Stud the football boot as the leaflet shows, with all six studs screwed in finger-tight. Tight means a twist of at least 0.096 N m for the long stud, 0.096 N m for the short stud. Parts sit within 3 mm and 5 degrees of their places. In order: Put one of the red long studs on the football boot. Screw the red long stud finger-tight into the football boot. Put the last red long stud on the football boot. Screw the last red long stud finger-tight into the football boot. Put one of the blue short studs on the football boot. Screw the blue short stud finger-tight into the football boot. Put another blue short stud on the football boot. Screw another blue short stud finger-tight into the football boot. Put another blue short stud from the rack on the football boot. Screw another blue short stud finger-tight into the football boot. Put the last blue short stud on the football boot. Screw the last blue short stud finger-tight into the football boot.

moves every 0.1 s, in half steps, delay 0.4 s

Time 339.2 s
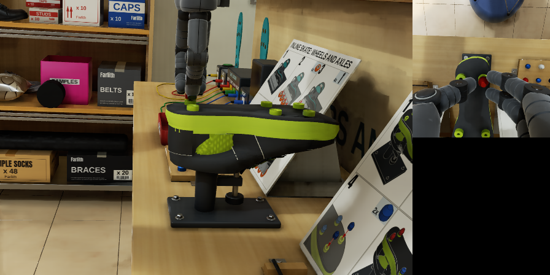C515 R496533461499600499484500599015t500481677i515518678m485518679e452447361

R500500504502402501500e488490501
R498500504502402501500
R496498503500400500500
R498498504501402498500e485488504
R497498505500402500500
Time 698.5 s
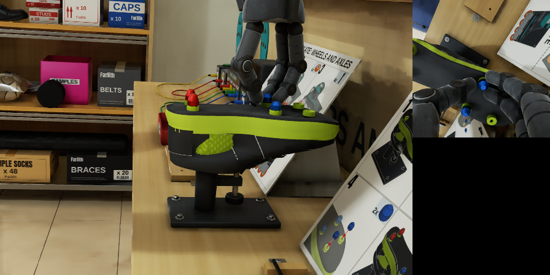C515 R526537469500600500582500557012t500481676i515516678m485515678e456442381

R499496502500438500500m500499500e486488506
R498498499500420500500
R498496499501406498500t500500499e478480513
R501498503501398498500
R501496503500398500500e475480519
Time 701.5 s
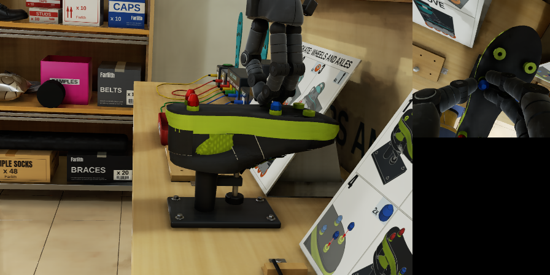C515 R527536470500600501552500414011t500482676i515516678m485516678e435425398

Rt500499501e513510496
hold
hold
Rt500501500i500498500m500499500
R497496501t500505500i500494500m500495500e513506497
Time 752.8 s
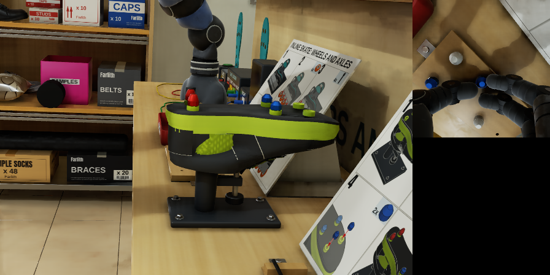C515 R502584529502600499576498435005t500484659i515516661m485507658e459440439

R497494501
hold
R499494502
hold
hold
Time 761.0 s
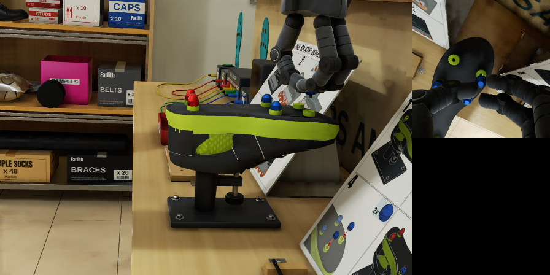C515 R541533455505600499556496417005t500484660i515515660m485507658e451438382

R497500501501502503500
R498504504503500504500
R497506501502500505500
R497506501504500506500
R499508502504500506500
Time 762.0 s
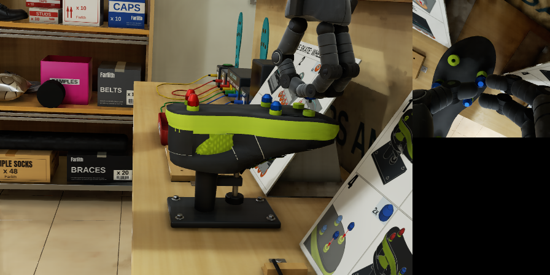C515 R541535455499600501556502417005t500484660i515515660m485507658e454440382

hold
hold
Rt500505497i500494498
hold
hold
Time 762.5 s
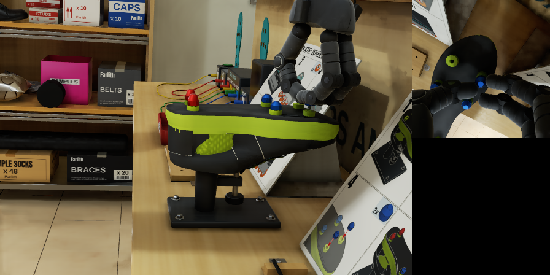C515 R541537455495600504555506417005t500483660i515515660m485507658e456442382

hold
hold
hold
R496496503
hold
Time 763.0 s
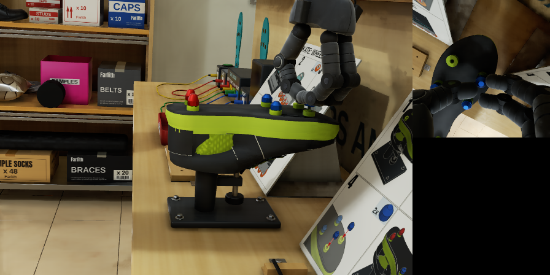C515 R541537455494600504555506417005t500484660i515516661m485507658e456442382

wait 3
R499498502499500497500
R499498502497500496500
R497498501497500496500
R497498501497500496500
R497498501499500497500
hold
R499498502
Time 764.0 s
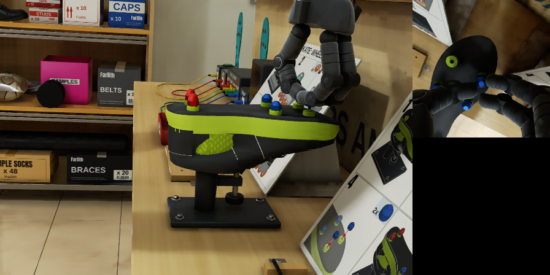C515 R541537455496600503556505417005t500484660i515516661m485507658e456441382

hold
hold
R497498501
hold
R499500502
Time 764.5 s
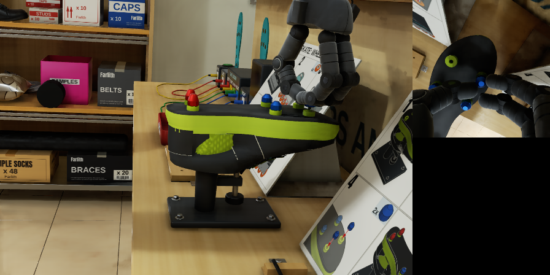C515 R541537455497600502556503417005t500484660i515516661m485507658e455441381

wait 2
R496498503t500506496m500499500
Rt500505497i500495498
R497500501t500503498i500496498m500501501
hold
R497496501
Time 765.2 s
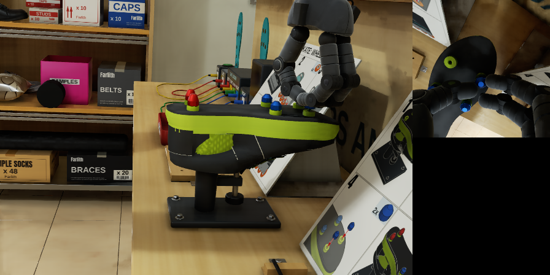C515 R542538455497600502556503417005t500484660i515515661m485507658e456442381

hold
Rt500504498
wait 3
R497496501500504500500t500504497i500495498m500499500
R497496501500510500500t500505497
R496496503500518500500m500498499
R496496503500524500500t500506496i500494497
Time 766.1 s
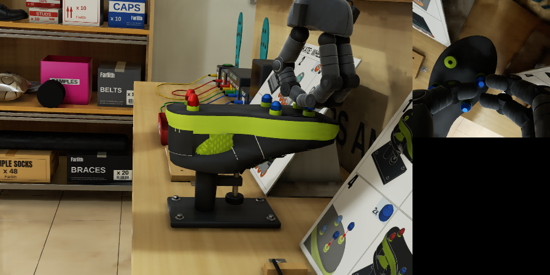C515 R541538455497600502556503417005t500484660i515515661m485508659e456442381

R496496503500532500500
R496496503500538500500
R496496503500540500500t500507496
R496496503500540500500
R497496505500540500500
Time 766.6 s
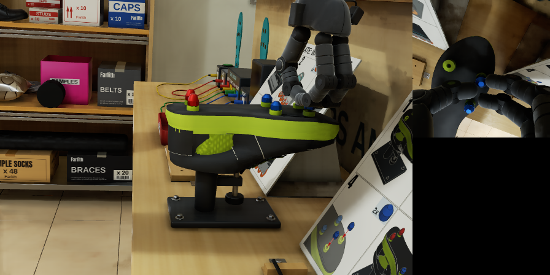C515 R541538455497600503543504410004t500484660i515515661m485506659e457443380

R497496505500540500500
R496496504500540500500
R496496503500540500500
R498496504500540500500e503502499
R498498504500540500500e490488511
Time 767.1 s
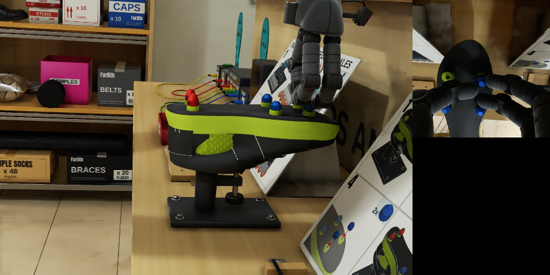C515 R541538456498600503508504400004t500484660i515515661m485506658e459446377

R498498504500540500500
R498498504500540500500
R496496503500540500500
R496496503500540500500
R496498503500540500500e508506497
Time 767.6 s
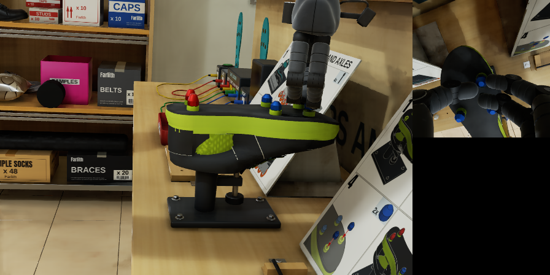C515 R541538457499600504472504404004t500484660i515515661m485506658e459446376

R496498503500540500500e496494507
R499496502500540500500e492488512
R499496502500540500500
R499496502500540500500
R499496502500540500500
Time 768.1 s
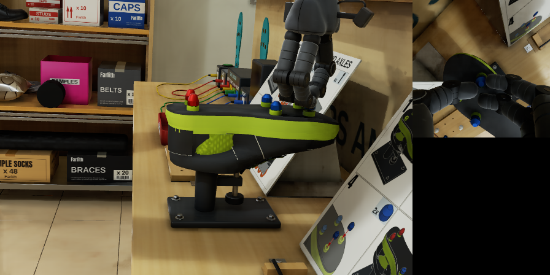C515 R541538457501600504439504421004t500484660i515515661m485506658e461448375

R499498502498540499500
R499498502498540499500e506504505
R499498502500540500500e494490513
R500496500500542500500e491488513
R498496499500540500500
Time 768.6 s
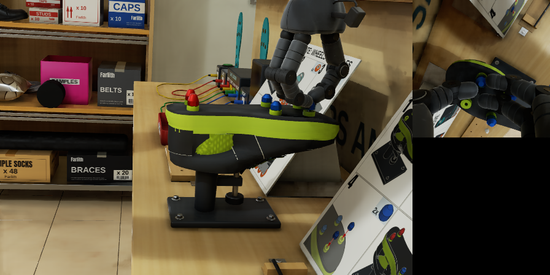C515 R542538458502600504415504448004t500484660i515515661m485506658e460447375

R498496499500540500500
R498496499500540500500
R498496499499540502500e509504504
R498496499499540502500e496490513
R498496499500540500500e491488513
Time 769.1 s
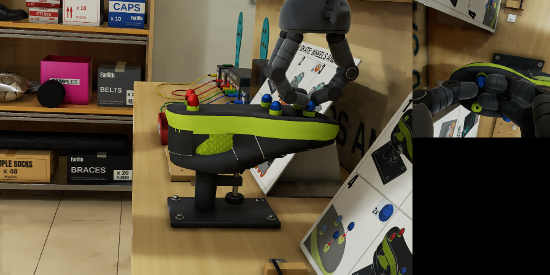C515 R542538458503600503402504482004t500484660i515515661m485506658e459446377

R498496499500540500500
R498498499500540500500
R500498500500540500500
R498498499500542500500e509504504
R498498499500540500500e495490515
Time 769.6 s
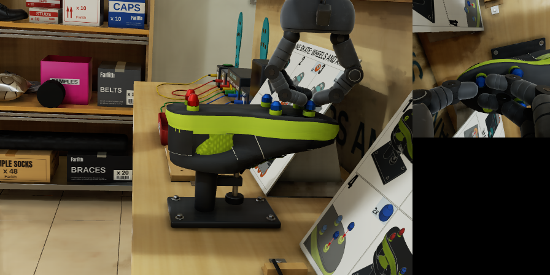C515 R543538458503600502402503518004t500484660i515515661m485506658e459445379

R497498501498540499500e492488516
R497498501498540499500
R498498499500540500500
R498498499500540500500
R498498499500540500500e509504504
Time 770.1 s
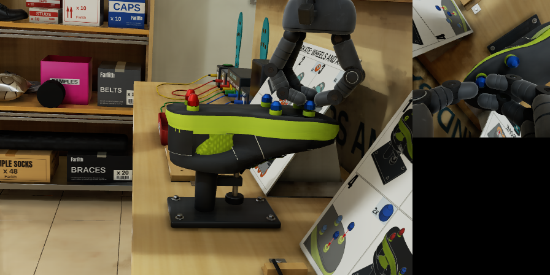C515 R544538458503600501415503552004t500484660i515515661m485506658e460445380

R498498499500540500500e495490515
R498496499500540500500e492488516
R497496501500540500500
R496498500500540500500
R496498500500540500500
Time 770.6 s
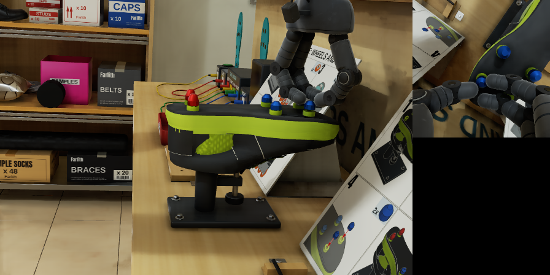C515 R544538457503600499440503580004t500484660i515516661m485506658e461446381

R496498500499540502500e502498510
R497498501499540502500e491488518
R497496501500540500500
R497496501500538500500
R496498498500540500500
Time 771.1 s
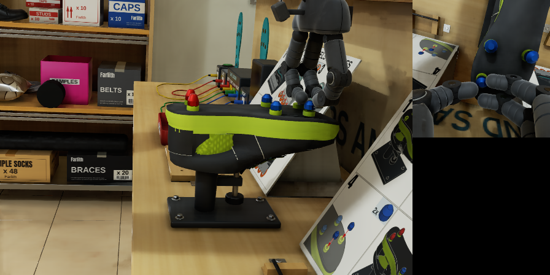C515 R545538457503600498472502596004t500484660i515516661m485506658e461445382

R496498500500540500500t500506496i500494498e504500504
R496498500500538500500t500505496e490488515
R496498500498534499500
R496498500500528500500t500506496
R497498501500520500500i500494497
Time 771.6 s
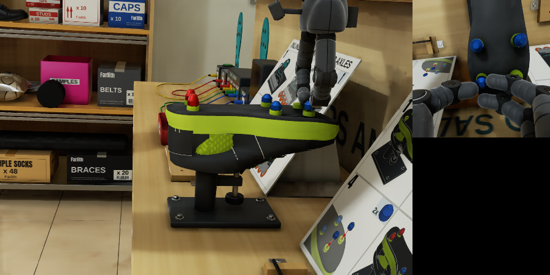C515 R545538456501600498509502600004t500484660i515516661m485506658e461445383

R497498501500514500500
hold
R497498501500502500500t500504497i500495498m500501501
hold
hold
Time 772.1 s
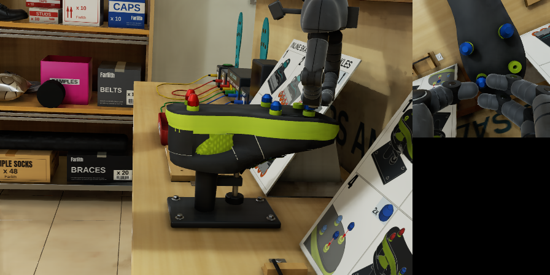C515 R544538455501600497534502594004t500484660i515516661m485506658e460444384

Rt500502499i500498499
Rt500501500i500499500m500499499
Rt500498500i500502500m500501499
Rt500497500i500503500m500503500
Rt500495500i500505500m500505500
R498496504t500494500i500506500m500512501
Rt500496499i500502499m500511501
Rm500509501
Rt500500499
hold
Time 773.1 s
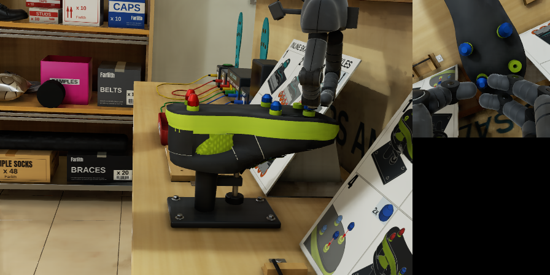C515 R544538455500600498536502593010t500481660i515519661m485509659e460444384

hold
R497494501
R497492501e497496505
R496488503
R496484503502500501500
R496482503
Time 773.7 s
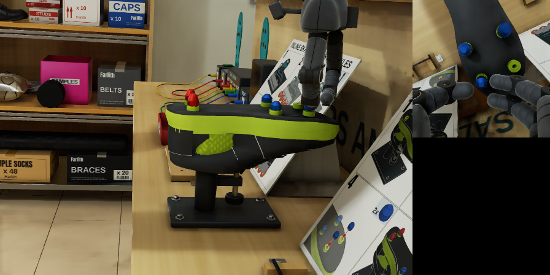C515 R544538456500600498536502593020t500478658i515521660m485520660e460444384

R495484502503500499500
R490484502
R489482499502500501500
R491484500502500501500
R495488502
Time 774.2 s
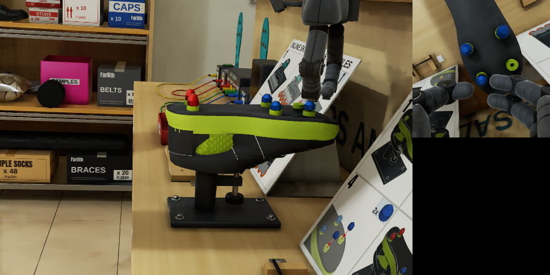C515 R544535456500600499536501593020t500478658i515521660m485520660e458443384

R495492502
R495492502
hold
hold
hold
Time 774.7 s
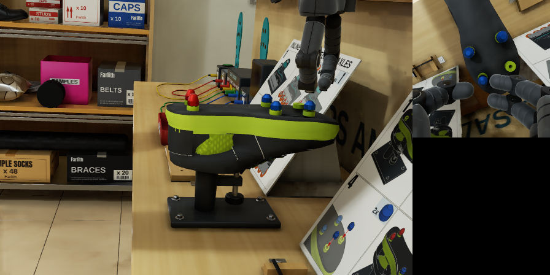C515 R543532455500600500536500593020t500478658i515521660m485520660e457442383

Rt500498503i500502502m500503503
Rt500483514i500517513m500518514
Rt500460520i500542520m500543520
Rt500443515i500557515m500557515
Rt500450505i500551505m500551505
Rt500469498m500530498
Rt500485497i500514497m500514497
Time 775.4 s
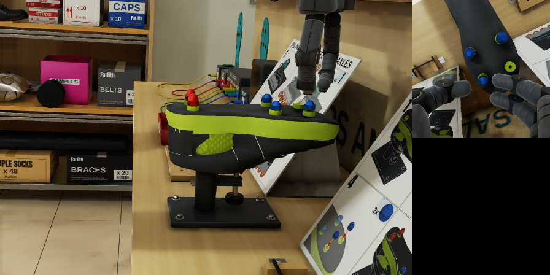C515 R542531455500600500536500593039t500469668i515530669m485530669e456442383

hold
hold
R499498502500494500500t500502500i500499500m500499500
R499498502500488500500t500511500i500490500m500490500
R499498502500480500500t500512500i500488500m500488500
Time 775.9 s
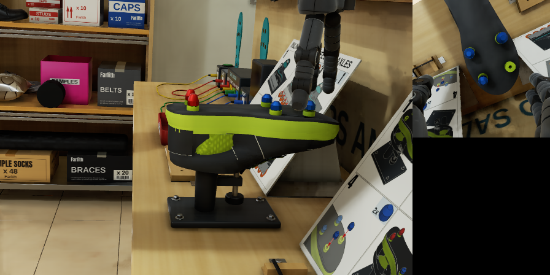C515 R542531455500600500536500593152t500409677i515589679m485589678e456442383

R499498502501470498500t500511500i500489500m500489500
R499498502501456498500t500508500i500489500m500489500e493490505
R499496502500444500500t500506500i500489500m500489500
R498494504500430500500t500505500i500489500m500489500
R499498502500416500500t500506500i500489500m500489500e482484518
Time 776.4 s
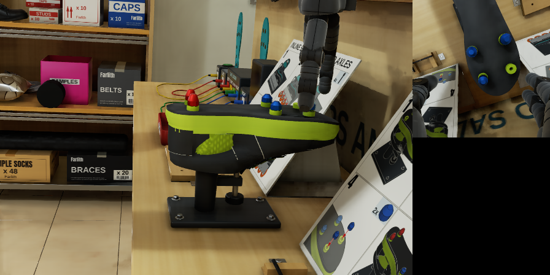C515 R543532455500600500525500597138t500419677i515579678m485579678e456441383

R499498502501410498500t500507500i500489500m500489500
R500496504501410498500t500508500i500489500m500489500
R500498504499410497500t500508500i500489500m500489500e480482526
R499498502498410499500t500509500i500488500m500489500
R498496504500412500500t500509500i500488500m500488500
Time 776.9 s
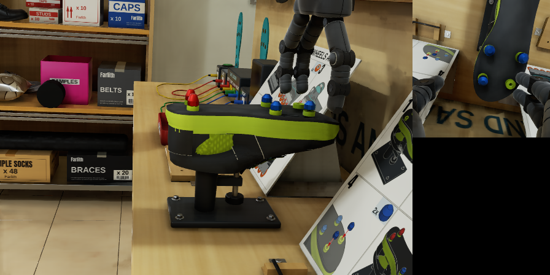C515 R543532455499600501464499593112t500429677i515563678m485563678e452437386

R499498502501412498500t500509500i500488500m500488500e496494507
R499498502501412498500t500509500i500488500m500488500e508506493
R499496502501414498500t500509500i500488500m500488500e510506494
R498496504500414500500t500511500i500488500m500487500e514510494
R496496504498414499500t500512500i500487500m500487500e520516487
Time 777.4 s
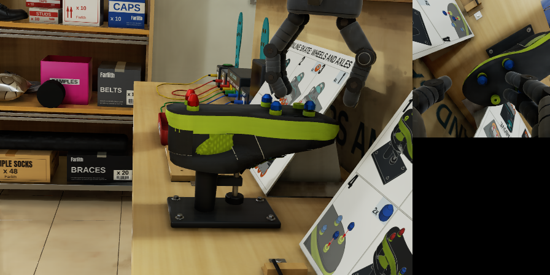C515 R543532456499600500407499537082t500442677i515546678m485547678e446432393

R497498505498414499500t500512500i500487500m500487500
R498500504500414500500t500513500i500494500m500494500e503502504
R495496506500412500500t500513499i500494499m500494499e501500503
R496498503500414500500t500514499
R496498503500414500500t500502499e501498503
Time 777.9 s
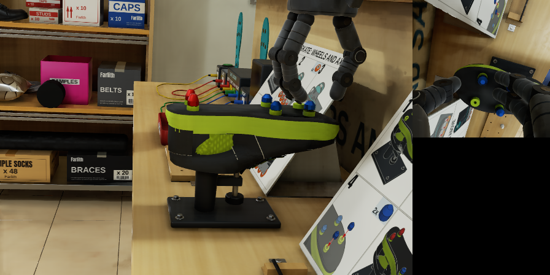C515 R544532456500600500409500459048t500457677i515528678m485528679e448433391

R496496504501414498500t500503499i500495499m500495499
R497496501501418498500t500505500i500499500m500499500e506506492
R495496502500426500500t500504500e522518482
R497500501500438500500t500504501e534528472
R497504501500450500500t500501500i500499500m500499500e537530471
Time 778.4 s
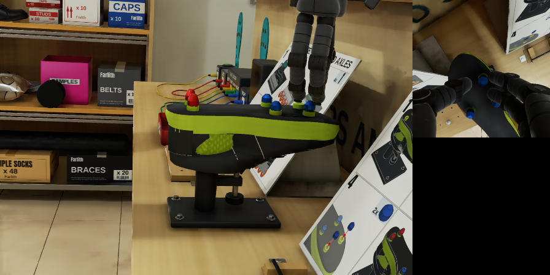C515 R544532457500600500466500406026t500472676i515521678m485521678e447432393

R496508503498458499500t500503498i500497499m500497499e530526479
R496508503498466499500t500501500i500501501m500500501
R496510503500472500500m500501501e519516489
R495508502500478500500i500502501e521520484
R498510499500484500500m500501500
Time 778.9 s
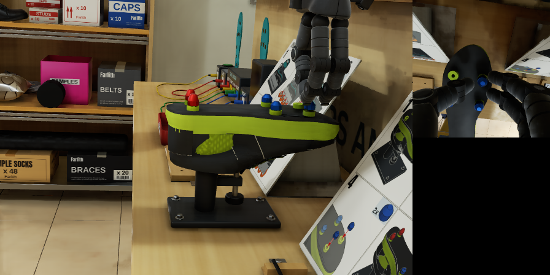C515 R543532457500600501524501403019t500477677i515519677m485519678e451436388

R497506501500490500500
R496504503
hold
R499500502
hold
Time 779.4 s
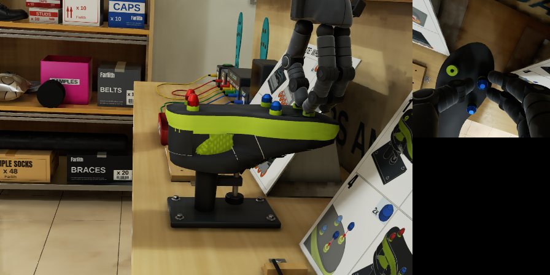C515 R543536457500600501544500410019t500478677i515520678m485520678e454440385

hold
hold
R496496500t500505500i500495500m500495500
hold
R497496501500512500500t500505500i500494500m500495500
R499496502500526500500t500505500i500494500m500494500
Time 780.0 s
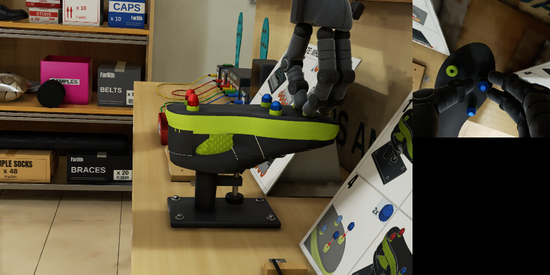C515 R543536457500600501545501411019t500478677i515520678m485520678e455440384

R499498502500544500500t500501500i500494500m500495500
R499498502500560500500i500494500m500494500
R499498502500580500500t500502499i500498499m500499499
R499498502499594502500t500506498i500498499m500498499
R499498502499600502500t500509497i500496498m500496498
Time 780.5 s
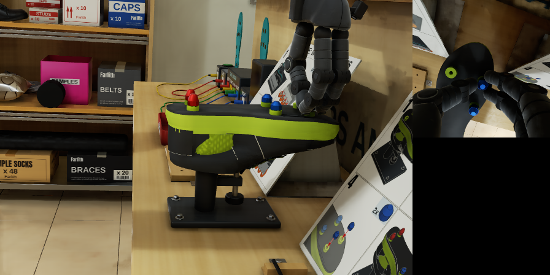C515 R543536457500600501533501406008t500483677i515513679m485514678e455441384

R501498503500600500500t500510497i500495498m500495498
R500498500500600500500e522522491
R499498497499602502500t500508497
R498498499499602502500
R498498499500602500500e521520490
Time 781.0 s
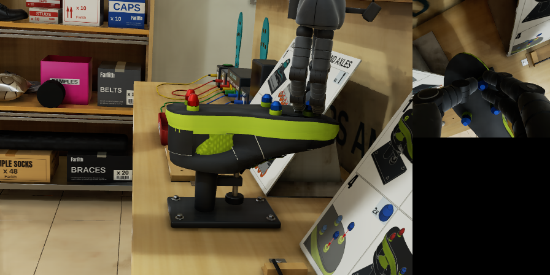C515 R543536457500600501456501410005t500484677i515512679m485512678e461446380

R496498498500600500500e512512495
R496498498499598502500e507506499
R496498498499596502500e504504500
R495498497500596500500e503502499
R494498499500596500500e501504498
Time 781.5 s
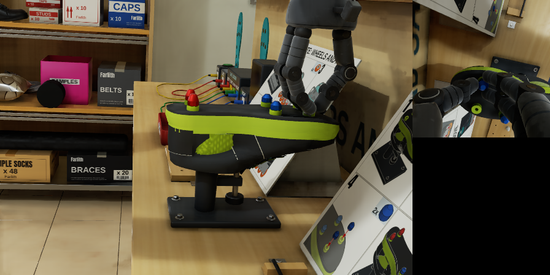C515 R544536456500600501402500481004t500485677i515511678m485512678e466452377

R494498499500596500500e503504499
R494498499499596502500e504504500
R494498499499596502500e504502500
R493498501500596500500e503502499
R493498501500596500500e501504498
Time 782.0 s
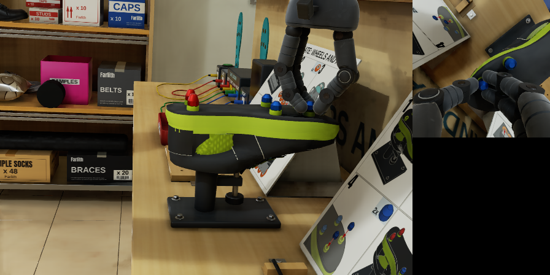C515 R543536455500600501423500564004t500485677i515511678m485512678e466452376

R495498502500598500500e503504499
R494498504502598501500e504504500
R494498504502596501500e504504500
R496498504499596502500e506504501
R496498504499592502500e499496506
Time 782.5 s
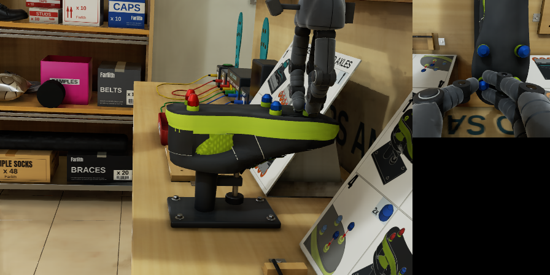C515 R543536455500600500501500600004t500485677i515511678m485512678e466452376

R496498504500580500500e482478513
R496498504500564500500e471468519
R496496503500548500500e475470519
R498498504500530500500e483482512
R496498503501514498500t500505498i500496498
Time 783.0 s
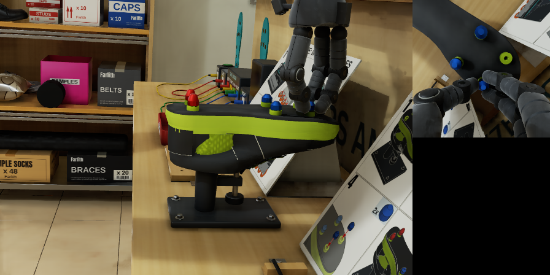C515 R542536456500600500577500564004t500485677i515511678m485512678e465451376

Ri500497498
R499498502500500500500
Ri500497499m500495498
hold
Rt500503499i500498500m500498499
